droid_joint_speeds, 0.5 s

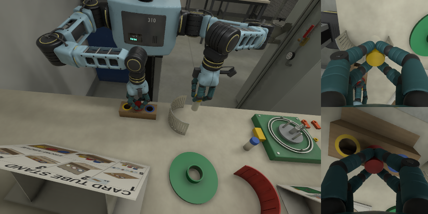R joints 81 18 -84 104 -97 95 155, 395 5 74, 0 0 -100, -34 94 0, 0, tips 19 -8 129, 19 7 130, -19 11 131, -19 -11 131. L joints 103 60 -87 110 -79 101 57, 437 243 188, 0 0 -100, 100 10 0, 0, tips 19 9 130, 19 -7 131, -19 -10 131, -19 11 131. Torso joints 672. Base. Camera 842 79 574, -66 4 -75, -3 100 8

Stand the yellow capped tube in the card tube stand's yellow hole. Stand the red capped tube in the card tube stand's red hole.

[0.00, 0.00, 0.00, 0.00, 0.00, 0.00, 0.00, 0.02, 0.000, -0.115, 0.004, 0.000, 0.127, 0.008, 0.000, 0.120, 0.007, 0.000, -0.123, 0.006, 0.00, 0.00, 0.00, 0.00, 0.00, 0.00, 0.00, 1.00, 0.000, 0.000, 0.000, 0.000, 0.000, 0.000, 0.000, 0.000, 0.000, 0.000, 0.000, 0.000, 0.000, 0.000, 0.000, 0.000]
